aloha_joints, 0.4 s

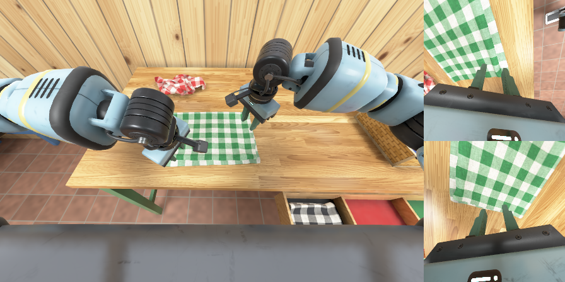R joints 116 32 -82 102 -99 93 -54, 531 -125 888, 12 1 -99, 83 55 11, 34. L joints 122 33 -93 129 -106 90 -24, 422 106 876, 26 2 -96, -84 51 -22, 33. Torso joints 353. Base. Head 0 55. Camera 204 0 1243, 57 0 -82, 0 -100 0
[2.131, 0.582, -1.621, 2.253, -1.844, 1.579, -0.423, 0.30, 2.023, 0.556, -1.431, 1.779, -1.736, 1.628, -0.944, 0.31, 0.353, 0.000, 0.000, 0.000, 0.001, 0.960]

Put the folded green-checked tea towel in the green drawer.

[2.139, 0.494, -1.651, 2.227, -1.867, 1.567, -0.618, 0.30, 2.045, 0.434, -1.462, 1.569, -1.702, 1.612, -1.284, 0.31, 0.356, 0.000, 0.000, 0.000, 0.001, 0.960]
